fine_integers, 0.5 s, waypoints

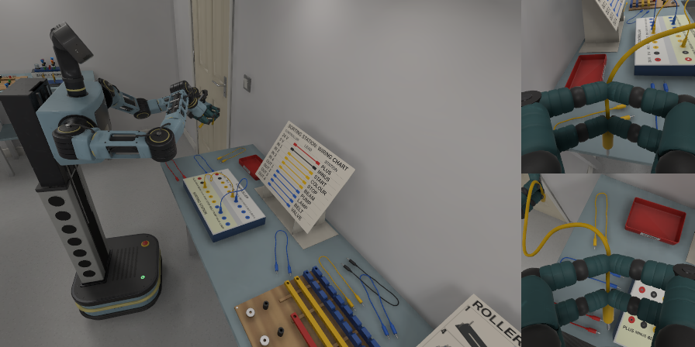R 537 77 294, 50 36 -79, 59 -81 1, 0, tips 19 -4 110, 19 6 110, -19 6 108, -19 -7 108. L 597 262 210, 41 -85 -34, -91 -39 -14, 0, tips 19 4 108, 19 -6 108, -19 -6 107, -19 6 107. Base. Camera 405 -1135 862, 27 77 -58, 96 -27 9
53720,7653,29439,-26592,-8796,-9276,0,1857,-420,10979,1857,585,11029,-1857,591,10770,-1857,-661,10762,59701,26239,21006,17764,-13061,13790,0,1857,449,10842,1857,-596,10848,-1857,-633,10750,-1857,641,10744,0,0,0

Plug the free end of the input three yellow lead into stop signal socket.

54339,7641,31102,-26468,-8318,-9647,47,1857,936,9639,1857,-1550,8783,-1857,-1103,9073,-1857,1037,9063,60428,27923,22914,18201,-10534,13944,12,1857,-554,10037,1857,803,9549,-1857,667,9650,-1857,-559,9644,2,21,-1
